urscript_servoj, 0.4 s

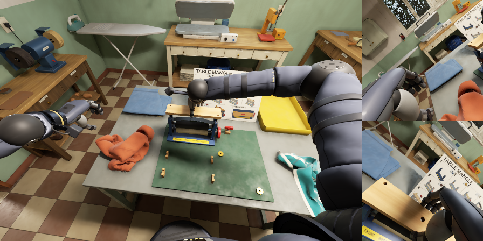R joints 94 35 -110 100 -129 71 -85, 599 -155 221, 0 -1 -100, 96 -29 0, 52, tips 15 13 125, 21 80 125, 4 80 126, -12 80 122, -28 76 109. L joints 70 73 -78 126 40 -43 52, 535 235 302, 33 -11 -94, -89 31 -35, 44, tips 15 -17 125, 21 -77 126, 4 -76 125, -12 -77 122, -27 -79 109. Torso joints 800. Base. Camera 127 -14 708, 64 -12 -76, -18 -98 0
servoj([1.6388, 0.6024, -1.9180, 1.7483, -2.2486, 1.2436, -1.4918]) # right
rq_move(116) # right
set_thumb([0.015, 0.013, 0.125]) # right
set_index([0.021, 0.080, 0.125]) # right
set_middle([0.004, 0.080, 0.126]) # right
set_ring([-0.012, 0.080, 0.122]) # right
set_little([-0.028, 0.076, 0.109]) # right
servoj([1.2190, 1.2793, -1.3548, 2.1964, 0.6906, -0.7565, 0.9104]) # left
rq_move(138) # left
set_thumb([0.015, -0.017, 0.125]) # left
set_index([0.021, -0.077, 0.126]) # left
set_middle([0.004, -0.076, 0.125]) # left
set_ring([-0.012, -0.077, 0.122]) # left
set_little([-0.027, -0.079, 0.109]) # left
set_torso([0.800])
set_base([0.000, 0.000, 0.0000])

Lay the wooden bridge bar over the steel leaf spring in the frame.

servoj([1.6235, 0.5947, -1.9240, 1.7380, -2.2641, 1.2377, -1.4838]) # right
rq_move(156) # right
set_thumb([0.016, 0.040, 0.120]) # right
set_index([0.020, 0.064, 0.123]) # right
set_middle([0.004, 0.071, 0.124]) # right
set_ring([-0.012, 0.076, 0.121]) # right
servoj([1.2187, 1.2802, -1.3548, 2.1969, 0.6905, -0.7558, 0.9105]) # left
set_thumb([0.015, -0.018, 0.125]) # left
set_ring([-0.012, -0.078, 0.122]) # left
set_little([-0.027, -0.078, 0.109]) # left
set_base([0.000, 0.000, 0.0002])
